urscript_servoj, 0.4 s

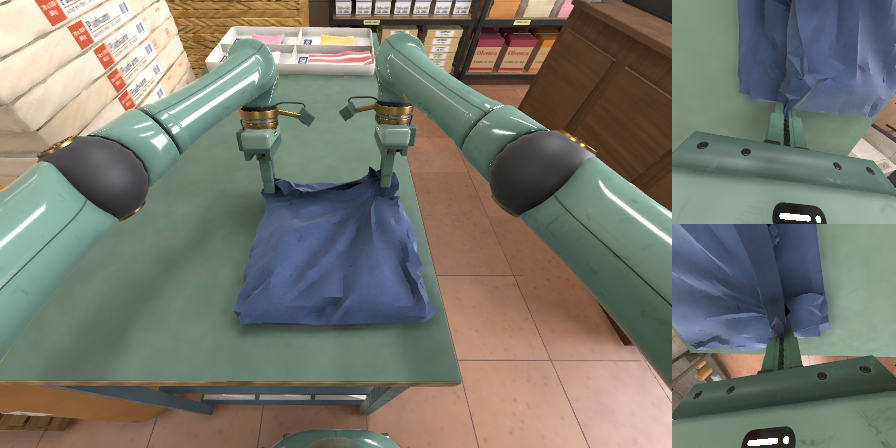R joints 90 0 -64 32 123 -138 -8, 606 -103 882, -29 1 -96, 96 0 -29, 3. L joints 89 8 -70 41 133 -140 -3, 593 137 879, -33 0 -94, -94 0 33, 4. Torso joints 252. Base. Head 0 52. Camera 179 0 1279, 62 0 -79, 0 -100 0
servoj([1.5692, 0.0068, -1.1166, 0.5580, 2.1479, -2.4080, -0.1347]) # right
rq_move(247) # right
servoj([1.5583, 0.1465, -1.2211, 0.7222, 2.3216, -2.4508, -0.0601]) # left
rq_move(246) # left
set_torso([0.252])
set_base([0.000, 0.000, 0.0000])
set_head([-0.0001, 0.9060])

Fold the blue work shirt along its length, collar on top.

servoj([1.5859, -0.0851, -1.1131, 0.3421, 2.0480, -2.3220, -0.3068]) # right
rq_move(254) # right
servoj([1.5491, 0.0807, -1.2070, 0.5750, 2.2530, -2.4271, -0.1618]) # left
rq_move(250) # left
set_head([0.0016, 0.9060])
